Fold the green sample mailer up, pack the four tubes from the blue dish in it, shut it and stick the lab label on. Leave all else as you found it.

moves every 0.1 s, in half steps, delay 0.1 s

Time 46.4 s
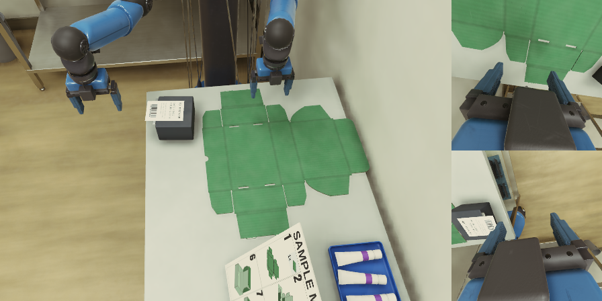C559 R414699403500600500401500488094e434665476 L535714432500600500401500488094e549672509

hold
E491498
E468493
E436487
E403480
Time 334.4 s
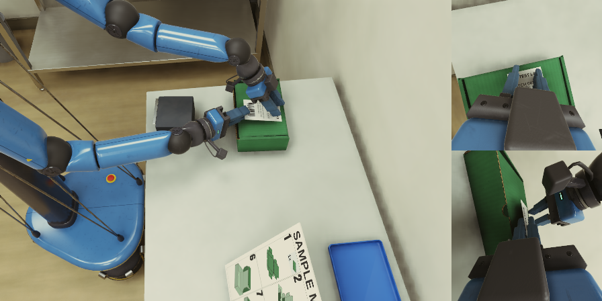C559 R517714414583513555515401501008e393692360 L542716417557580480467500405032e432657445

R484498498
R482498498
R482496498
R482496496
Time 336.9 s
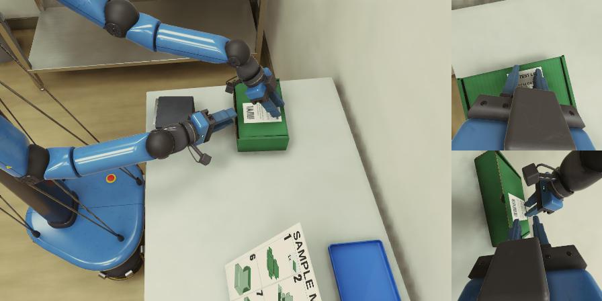C559 R507707403581521555524403502033e381695356 L542717417558579481468500405032e432656445

R494468457499500514527
R495470455499500512500
R495470455499500512514
R497472455499500512500
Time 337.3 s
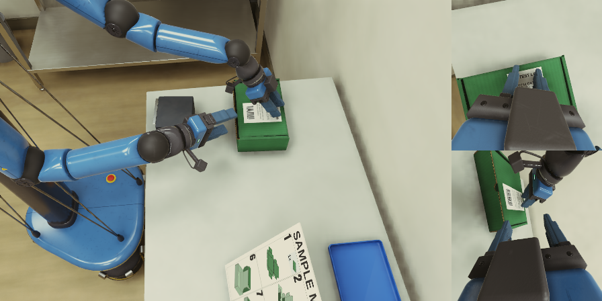C559 R505700393579529554533406503074e380695354 L542717417558579481468500405032e432657445

R497472453499500512513
R497474453499500512500
R499476456499500512500
R501488472
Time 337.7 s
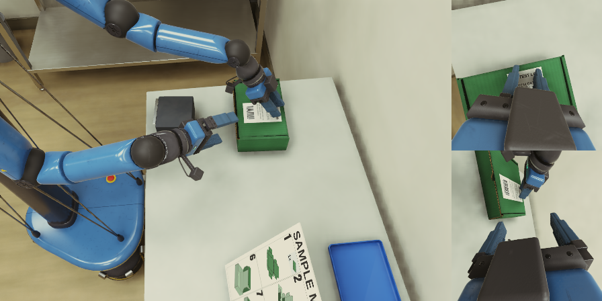C559 R503693383576537554541409503094e382695353 L542717417558579481468500405032e432657445

R503498492
hold
hold
hold
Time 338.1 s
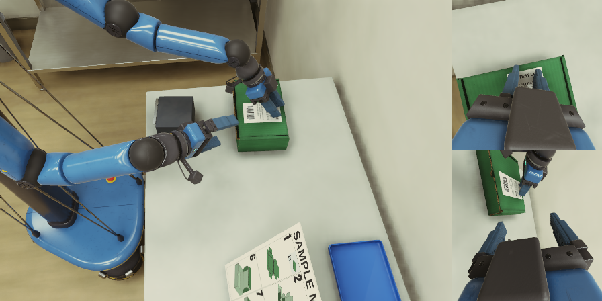C559 R503692381575538554543410504094e383694353 L542717417557579481468500405032e432657445

hold
hold
R506502501
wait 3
L500502500
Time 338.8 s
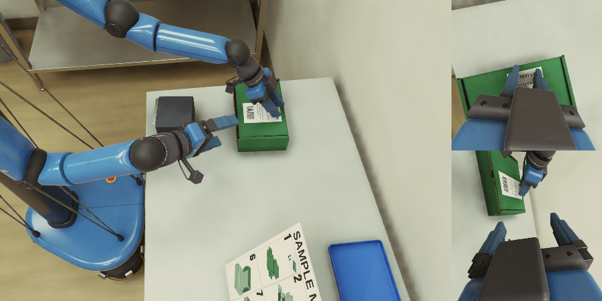C559 R503692381575538554543410504094e383694353 L542717417557579481468500405032e432657445

L496490500500498502507
L482486498500490504500
L464488496500480504500
L454496497502474504500
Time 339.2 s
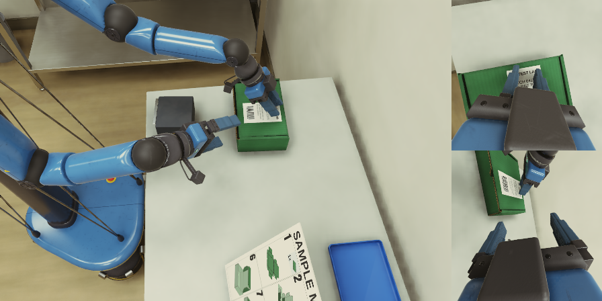C559 R504693381575538554543410504094e383694353 L538715417557581485475499403039e427662444

L456504497502476504500
L474508497502486502500
L494512499
R502502500 L502514500500498500500
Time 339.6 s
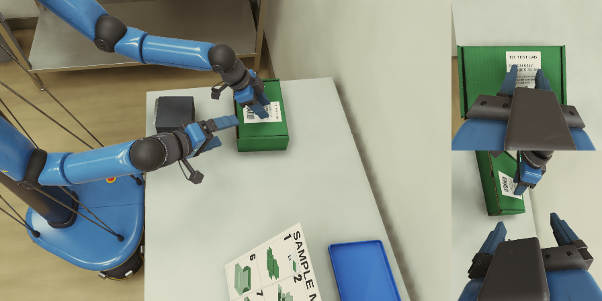C559 R503692381575538554543410504094e383694353 L532716416557582492486500401039e422667443

L502512502
L498510500
L498514502
hold
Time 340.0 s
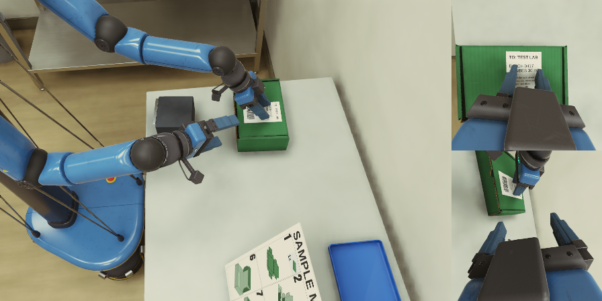C559 R503692381575538554543410504094e383694353 L532717416557582493487500401039e422667442

hold
hold
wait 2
L498502502
L496490502
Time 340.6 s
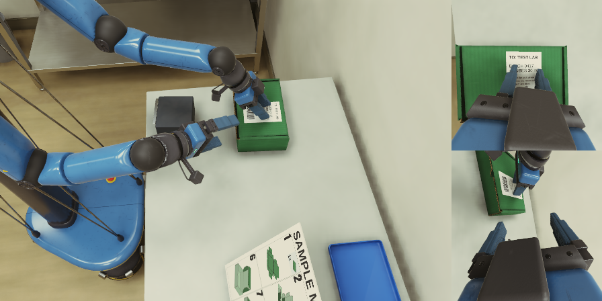C559 R503692381575538554543410504094e383694353 L532717416557582493487500401039e422668442

L480486500
L462488498
L452496497
L454502497
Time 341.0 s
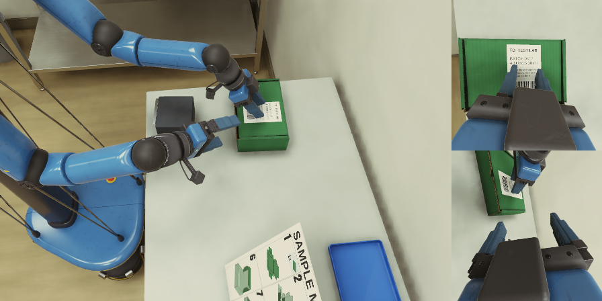C559 R504693381575538554543410504094e383694353 L527715416557582493487500401039e418671443

L472510497
L494514499
L502514500
L502512500
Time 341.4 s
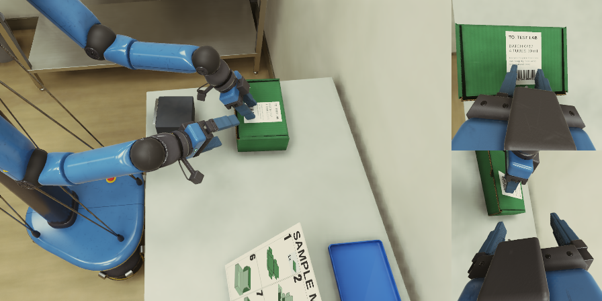C559 R504692381575538554543410504094e383694353 L522718416557582493487500401039e413676444

L500510500
L500514500
hold
hold
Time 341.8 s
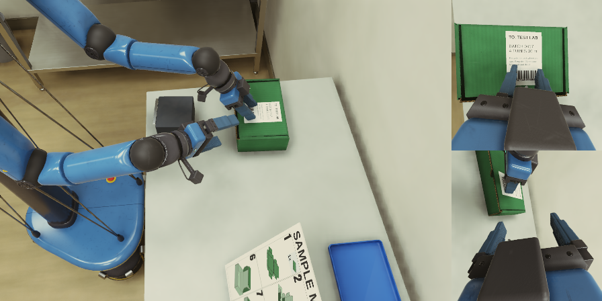C559 R503692381575538554543410504094e383694353 L522718416558581493487500401039e413676444

hold
hold
hold
L498486502500500502506
L498458504500500502513
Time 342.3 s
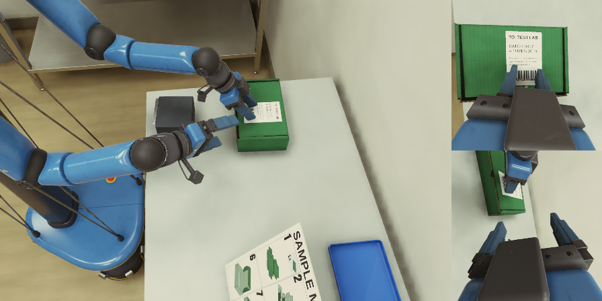C559 R503692381575538554543410504094e383694353 L522718416557582493487501401039e412676444

L494440516
L485442529500502500523
L476448540
L473452547500500500507
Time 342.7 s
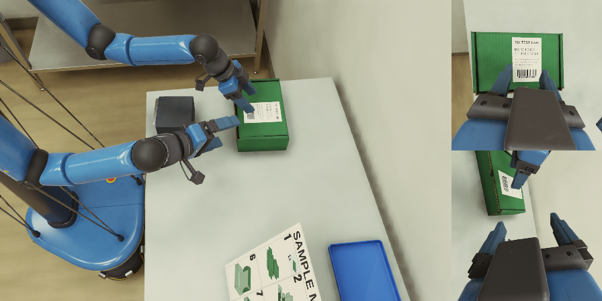C559 R504693380575538554543410504094e383694353 L520706420557582492486500401062e411678446

L473460549500498502500
L475462548500496504505
L473464545500496504500
L471466547500496504505
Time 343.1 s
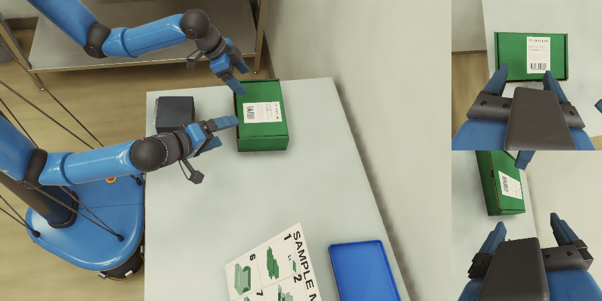C559 R504692381575538554543410504094e383694353 L513697431556583493488500401074e409680451

L471466549502496504500
L469466549502494504505
L467470549500494504500
L465472551500496504505
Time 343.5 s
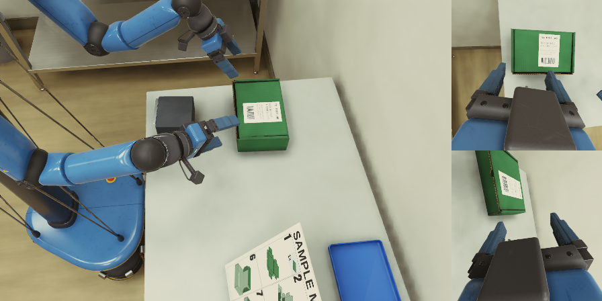C559 R504692381575538554543410504094e383694353 L508690440554584495491500400084e408681453

L462472552501496506500
L462474552501494506505
L460478554502494504500
L463482550502496504500
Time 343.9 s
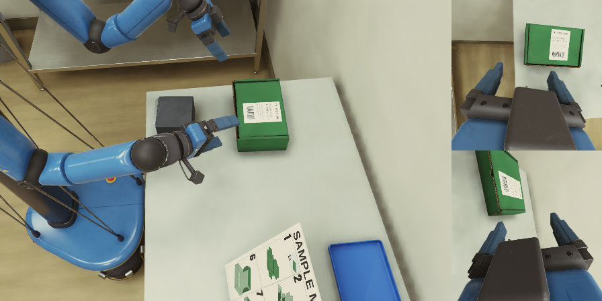C559 R504692381575538554543410504094e383694353 L500684452551586497495500400094e406682457

L477488530
L493496509
hold
hold
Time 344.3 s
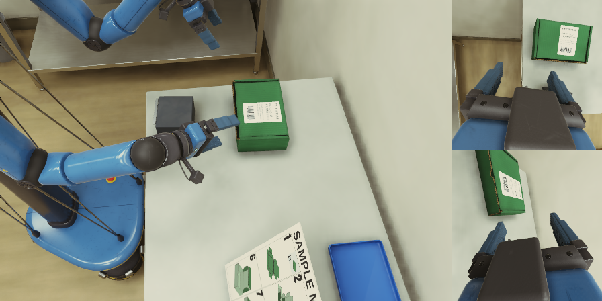C559 R503692381575538554543410504094e383694353 L494681459550587498496500400094e405683460

hold
hold
hold
hold
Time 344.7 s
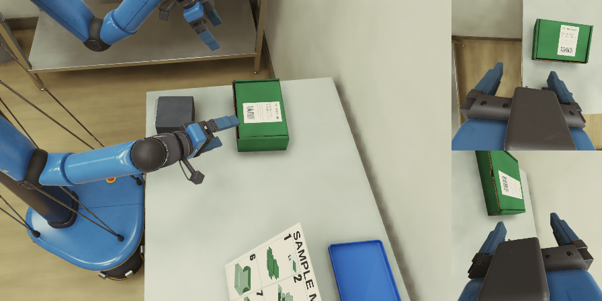C559 R504692381575538554543410504094e383694353 L494681458550587499496500400094e405683460

hold
hold
hold
hold
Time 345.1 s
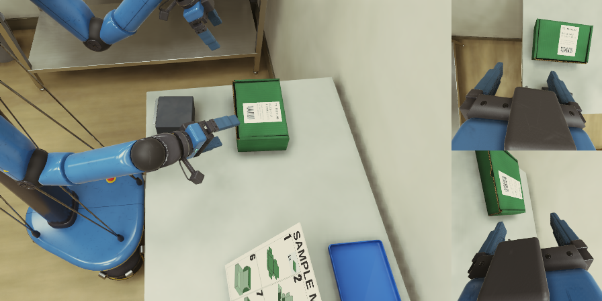C559 R504692381575538554543410504094e383694353 L494681458550587499496500400094e405683460

hold
hold
hold
hold
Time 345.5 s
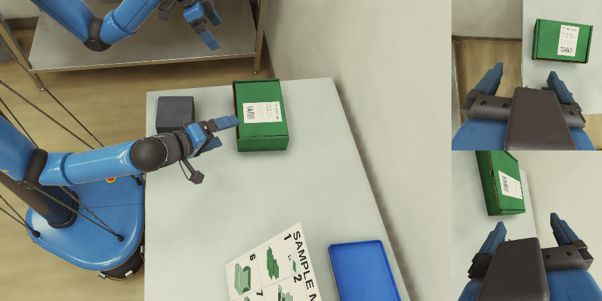C559 R504692381575538554543410504094e383694353 L494681458550587499496500400094e405683460

done
